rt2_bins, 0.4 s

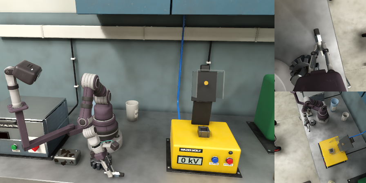R 205 -98 922, 29 25 -93, 68 -73 2, 11. Camera 804 -436 1534, -73 58 -37, 62 78 0

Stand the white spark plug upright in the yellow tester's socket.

0 157 144 154 108 103 167 255
